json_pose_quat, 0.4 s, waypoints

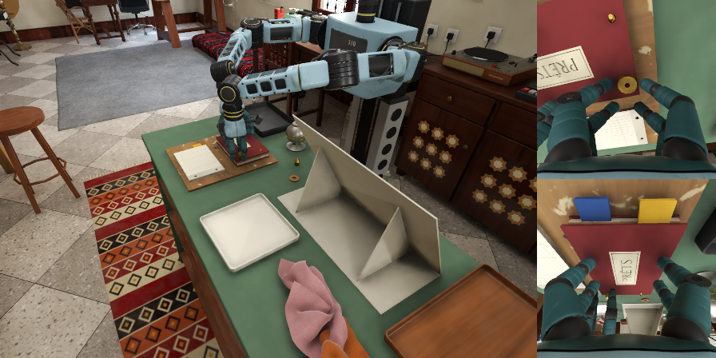R 538 -25 57, -2 40 -92, -100 -4 0, 80, tips 18 -48 131, 19 48 131, -19 48 131, -19 -48 131. L 589 79 51, 0 0 -100, 19 98 0, 34, tips 18 25 131, 19 -24 131, -19 -18 129, -19 19 130. Base. Camera 890 887 621, -36 -70 -62, -89 46 0
{"right": {"position": [0.538, -0.025, 0.057], "rotation": [0.143, -0.705, 0.678, 0.148], "gripper": 0.080, "thumb": [0.018, -0.048, 0.131], "index": [0.019, 0.048, 0.131], "middle": [-0.019, 0.048, 0.131], "ring": [-0.019, -0.048, 0.131]}, "left": {"position": [0.589, 0.079, 0.051], "rotation": [0.001, 0.097, 0.995, -0.001], "gripper": 0.034, "thumb": [0.018, 0.025, 0.131], "index": [0.019, -0.024, 0.131], "middle": [-0.019, -0.018, 0.129], "ring": [-0.019, 0.019, 0.130]}, "base": [0.000, 0.000, 0.000]}

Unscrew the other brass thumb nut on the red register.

{"right": {"position": [0.538, -0.025, 0.050], "rotation": [0.143, -0.706, 0.677, 0.151], "gripper": 0.078, "thumb": [0.019, -0.048, 0.132], "index": [0.019, 0.045, 0.132]}, "left": {"position": [0.577, 0.065, 0.050], "rotation": [-0.001, 0.623, 0.782, -0.001], "gripper": 0.033, "index": [0.019, -0.025, 0.131], "middle": [-0.019, -0.023, 0.131], "ring": [-0.019, 0.024, 0.131]}}
